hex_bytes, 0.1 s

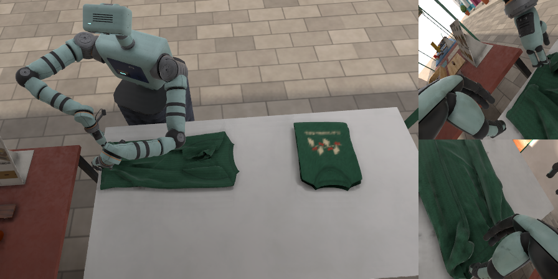R -555 1203 678, -10 97 22, 44 24 -86, 41, tips 13 13 104, 18 66 105, 4 66 106. L -493 1112 504, 0 100 0, 99 0 -10, 30, tips 13 -18 104, 18 -60 106, 3 -61 105. Base. Camera 1284, -3 87 50, 100 4 0

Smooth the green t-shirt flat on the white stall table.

80C85583685983689C7E58008008008008008008008008008008008008008008009F6800800800800800800800800800800800800
